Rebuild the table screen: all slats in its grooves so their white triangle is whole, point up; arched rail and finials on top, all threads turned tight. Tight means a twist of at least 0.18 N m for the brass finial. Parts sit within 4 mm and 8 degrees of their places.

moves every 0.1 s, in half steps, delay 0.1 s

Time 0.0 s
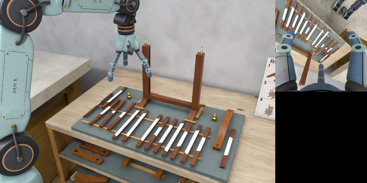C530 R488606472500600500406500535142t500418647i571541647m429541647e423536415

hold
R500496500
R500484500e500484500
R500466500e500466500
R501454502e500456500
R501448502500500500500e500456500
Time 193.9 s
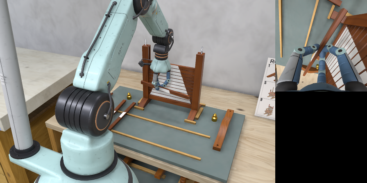C530 R522648523494600501558503581004t500487646i506507644m496507643e494538459

R524374512499492508500
R524374512499492508500
R526376511499492508500
R526382511500494507500
R521398512501496504500
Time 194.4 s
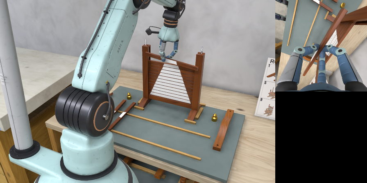C530 R529610526487599500551507586004t500487646i506507644m496507643e495532452

R519430516500496503500
R514462519500498503500
R508488514
R504500505
hold
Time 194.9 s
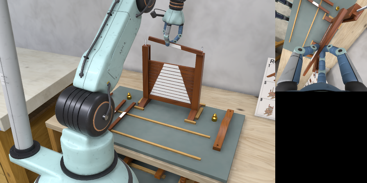C530 R532599529485599500550507587004t500487646i506507644m496507643e498535455

R500500500
hold
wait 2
R488500514502500499500
R479498528
R477496532503500498500
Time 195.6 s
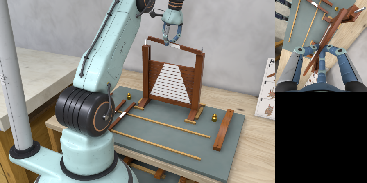C530 R530599532485599501549506587004t500487646i506507644m496507643e497536456

R480498527
R488498514
hold
R500500500
hold
hold
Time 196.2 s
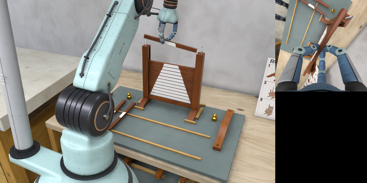C530 R527599536486599502550505587004t500487646i506507644m496507643e496537458

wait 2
R508504517
R517508532
R519514536
R517514530502500499500
R508514517
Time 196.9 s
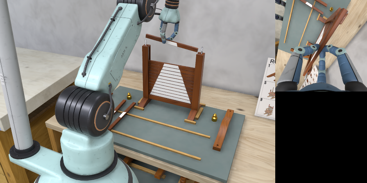C530 R530600541486599502550505587004t500487646i506507644m496507643e499546463

R501514504
R500514500
R502516499
R504518499496502495500
R503518498496500491500
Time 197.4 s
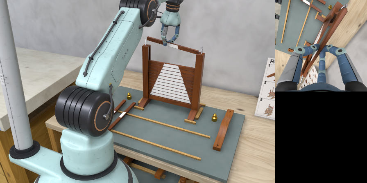C530 R531604544487599503550504587004t500487646i506507644m496507643e500548465

R500520500494500489500
R498520501494500489500
R498528501496500491500
R498528501496500491500
R497518500
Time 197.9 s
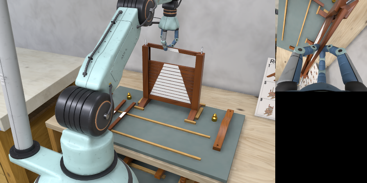C530 R532611543495600498550504586004t500487646i506507644m496507643e497549466

hold
hold
R500500500
hold
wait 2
R500512500
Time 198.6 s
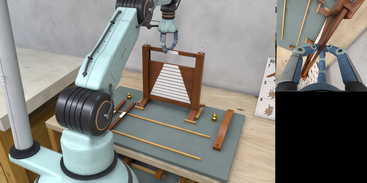C530 R532613543498600497551504586004t500487646i506507644m496507643e497549467

R498526501
R498544501
R500554500
R500546500
R500528500t500524486i477484480m523483480
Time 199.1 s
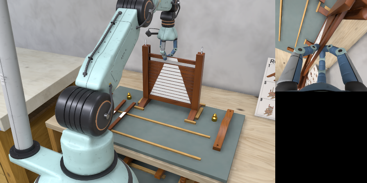C530 R532623543498600497551504586004t500487646i506507644m496507643e497550467

R500514500t500509496i491494494m509494494
Rt500499500i501500500m499500500
Rt500497500i503502500m498502500
Rt500496499i504502500m496502500
Rt500495499i507502501m492502501
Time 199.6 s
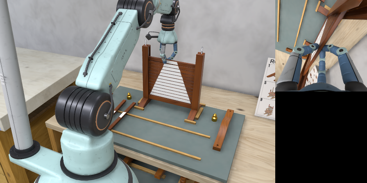C530 R532626544498600497551504586011t500483646i509508644m493509644e497550468

Ri507502502m491501502
Ri506501502m493501502
Ri504501501m495501501
Rt500500501
hold
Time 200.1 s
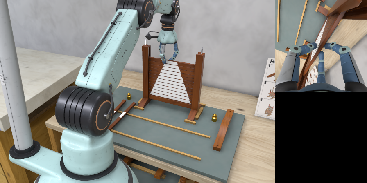C530 R532626544498600497551504586024t500479646i517510646m483511646e497550468

hold
R500486500
R500470500
R500460500
R499458498
R498464497
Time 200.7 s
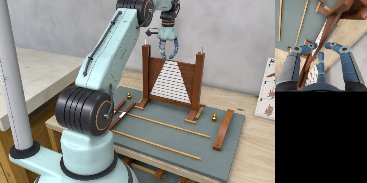C530 R532620543498600497551504586025t500479647i517510646m483511646e497549467

R497474492
R490482480500502500500
R480490463499506498500
R461490432498516494500
R444496412500526490500
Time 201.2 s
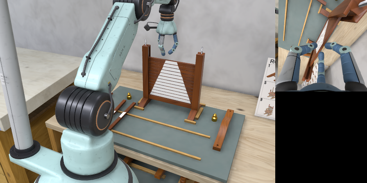C530 R529614539498600497552504585025t500479647i517510646m483511646e494542463

R429526426502534486500
R421564454501540484500
R422590489501546484500
R428600511504548482500
R434604525506548481500
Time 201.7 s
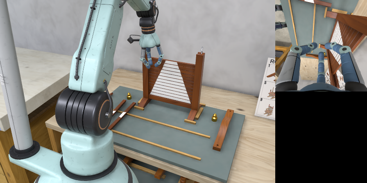C530 R511625524510599497578494563025t500479647i517510646m483511646e482526451

R438602531508548481500
R442604536511548482500
R448606541512546483500
R464606549512544483500
R481604554512540483500
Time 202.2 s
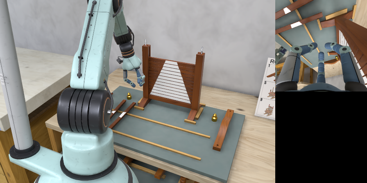C530 R495654533526596496594475522025t500479647i517510646m483511646e473540468

R503596560514534485500
R520580560512526489500
R521560542508516494500
R514542519505508496500
R508518507
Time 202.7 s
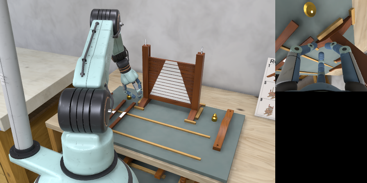C530 R495679548536593496593463492025t500479647i517510646m483511646e470567483

hold
hold
R500500500
hold
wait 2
R500512500
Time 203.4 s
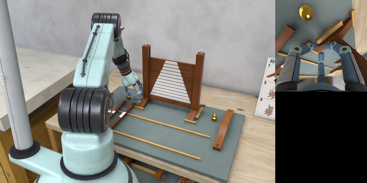C530 R496680548537593496592463491025t500479647i517510646m483511646e471568483

R500526500
R500528500
R499520498
R493510488
R486504475
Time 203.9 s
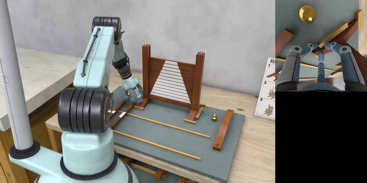C530 R495686547537593496592463491024t500479647i517510646m483511646e470570484

R483500468
R483500470
R488500481500500500500
hold
R502500499
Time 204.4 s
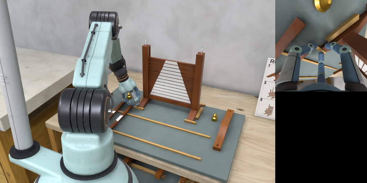C530 R492686541537593497592463491024t500479647i517510646m483511646e469566483

hold
hold
R502498503
R502492506
R502480503
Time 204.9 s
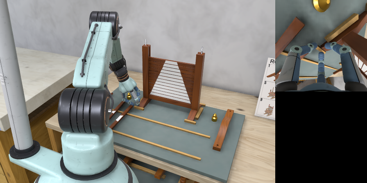C530 R492685542537593497592463491024t500479647i517510646m483511646e469566483

R500468500
R495468494498494501500
R488474487495486504500
R479486476486460508500
R474494469477434512500
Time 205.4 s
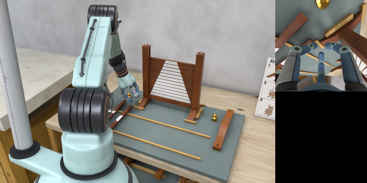C530 R490678539534594498594466507024t500479647i517510646m483511646e468558480

R476498468474422512500
R477500470474418515500
R477500472475416516500
R480500473478412514500
R481500474481412514500
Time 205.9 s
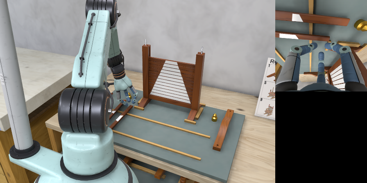C530 R484678532525597498567484572024t500479647i517510646m483511646e468552477

R481500474481414514500
R481500474482412513500
R481500474485410514500
R481500474488412514500
R480500473490412513500
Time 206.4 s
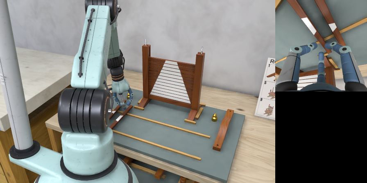C530 R477678524512599500483502598024t500479647i517510646m483511646e470546473

R478500471492410513500
R478502471494412515500
R477504470497416512500
R477508472497426510500
R482516479499452506500
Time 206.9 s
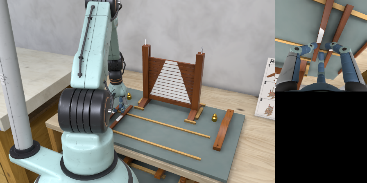C530 R471679516502600501421501561024t500479647i517510646m483511646e470543471

R488522487500478503500
R494514492
hold
R500500500
hold
R500500500500498500500
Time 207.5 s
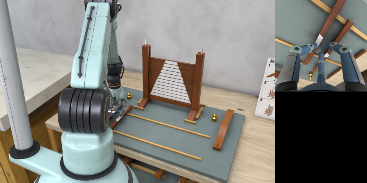C530 R469682514500600500412500548024t500479647i517510646m483511646e470544471

hold
hold
R500510497500498500500
R498518494500496500500
R499518496
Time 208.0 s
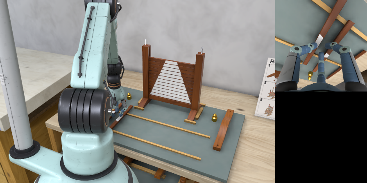C530 R469683513500600500411500546024t500479647i517510646m483511646e470545472

R499514498
R500508500
R502506499
R506504498
R509506496
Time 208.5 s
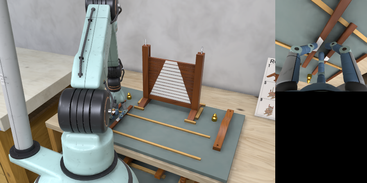C530 R469685513501600500411500545024t500481646i517510646m483511646e470546473

R511508494t500498501
R512508493
R511508494t500498501
R509506496
R509504496
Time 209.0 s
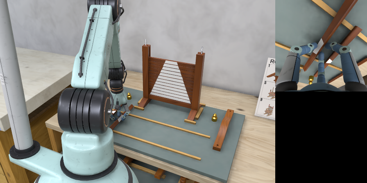C530 R472687511500600500411500545025t500479647i517510646m483511646e472547473

R508502497
hold
Rt500501500
Rt500506500i497498501m503498501
hold
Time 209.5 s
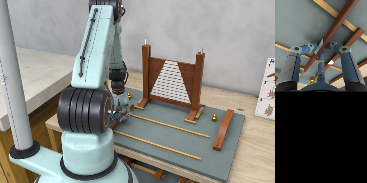C530 R473687511500600501411500546025t500479647i517510646m483511646e473547473

Rt500506499i496497500m504497500
Rt500506500i495497500m505497500
Rt500501500i497498500m505497500
Ri500499499m505496499
Rt500509496i491494495m508494495
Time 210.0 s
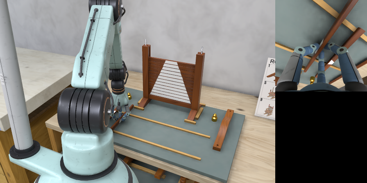C530 R473687511500600501411500546014t500485648i513508648m487508648e473547473

Rt500522488i477486484m520487485
Rt500532479i468480472m530481473
Rt500532477i470479470m530479470
Rm529480471
hold
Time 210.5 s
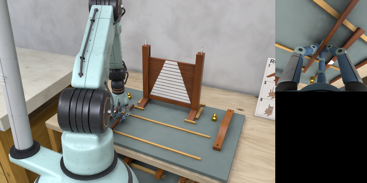C530 R473687511500600501411500546003t500487646i505507643m495506644e473547473

hold
R503478500
R510454503500502500500
R529426508500514503500
R548406514498528504500
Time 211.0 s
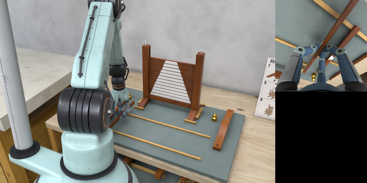C530 R476678512500600501413499549003t500487646i505507643m495507644e474541468

R560398517498540504500
R566404518498548504500
R567410520496552505500
R564414519496554505500
R564414519496556505500
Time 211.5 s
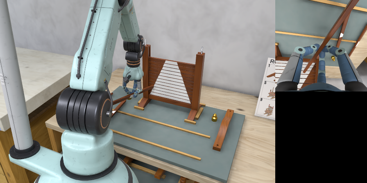C530 R494652516495600500444497583003t500487646i505507643m495507644e481529456

R562414519495556506500
R562414519495558506500
R562416519494556505500
R563416520491556504500
R564414519491556504500
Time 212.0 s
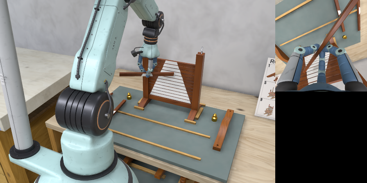C530 R509630521489599499490500599003t500487646i505507643m495507644e486527451

R566412518494554505500
R567412520494550505500
R566414521492544503500
R560420523492538503500
R544446522494524502500
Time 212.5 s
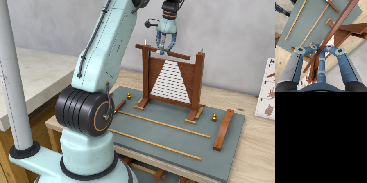C530 R527605526484599498536508593003t500487646i505507643m495507644e494531452

R530472520497512500500
R515490514
hold
hold
hold
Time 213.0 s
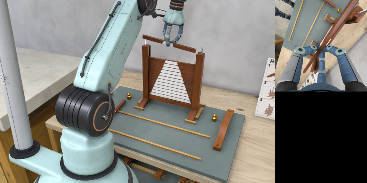C530 R532599529484599498545509589003t500487646i505507643m495507644e499537456

hold
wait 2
R516506531500500503500
R530512557
R528520554503500500500
R515516534506500498500
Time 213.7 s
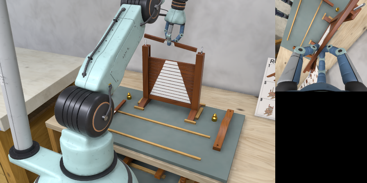C530 R536601537482598498544510589003t500487646i505507643m495507644e504552465

R505512514503500498500
R502514503
R504518502498500501500
R503518500
R504518499495500496500
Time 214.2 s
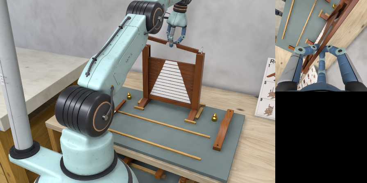C530 R538605540483599499544508589003t500487646i505507643m495507644e505556467

R503514498493500490500
R500516500493500490500
R500518500494500492500
R498524501496500491500
R497526502496500491500
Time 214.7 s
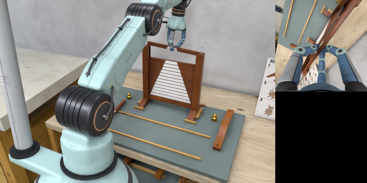C530 R539610540489599494545511589003t500487646i505507643m495507643e504557468

R497516500
R500508500499500498500
hold
hold
R500498500
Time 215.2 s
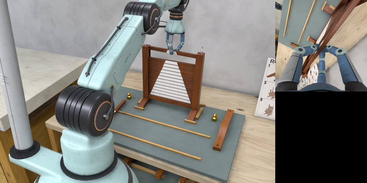C530 R538614540493599492545511588003t500487646i505507643m495507643e502556469

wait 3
R498518501498500497500
R498534501497500492500
R498538501
R500532500t500525485i477484480m523484480
R500522500t500509496i491494495m509494495
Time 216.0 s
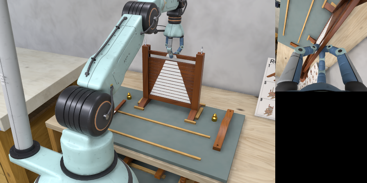C530 R538619540497599490546510588003t500487646i505507643m495507644e501556469

Rt500499500i501500500m499500500
Rt500497500i502501500m498501500
Rt500496499i504502499m496502499
Rt500495499i507502501m493502501
Ri508502502m492502502
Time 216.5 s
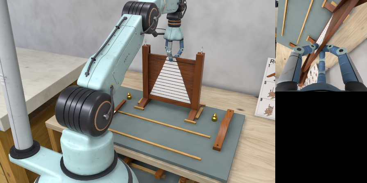C530 R538622540497599490546510588012t500482647i508509644m491508644e501556469

Ri507501502m493501502
Ri505501501
Ri503501501
Rm498501501
Ri501500501
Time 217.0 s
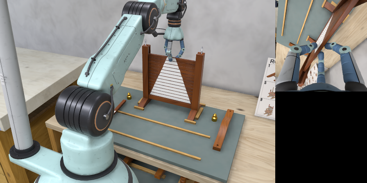C530 R538622540497599490546510588025t500479646i517511646m482510647e501556469

hold
R500498500
R500486500
R500472500
R500462500
R499458498
R498464497
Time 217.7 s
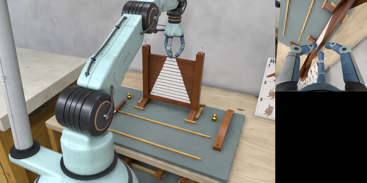C530 R538616540497599490546510588025t500479646i517510647m482510647e501556469

R497474492t500494500i506503500m494503500
R489484478498498501500t500489500i510506500m490506500
R477488460500494500500i509505500m491505500
R460490433502484499500
R442494413499474498500
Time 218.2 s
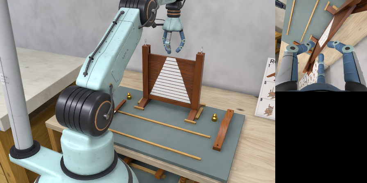C530 R535610533497599490543510590045t500469646i526515647m474515647e496539460

R420518427499466498500
R401548462499460498500
R395568497498456497500
R394576519496454498500
R398580531496452498500
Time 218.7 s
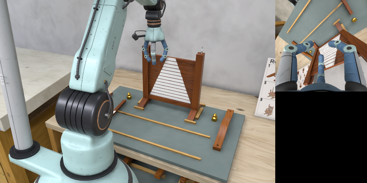C530 R513618521503599490512509599047t500468646i527516647m472516647e484526451

R402580536497450500500
R403580538496448498500
R406578541496448498500
R404580542494448499500
R406580541494448499500
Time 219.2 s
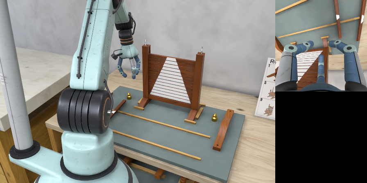C530 R486640531511599489465514593048t500468646i527516647m472516647e473535464

R404582539493450498500
R404580539493452498500
R404582542493454498500
R404582542494458499500
R412578539494464499500
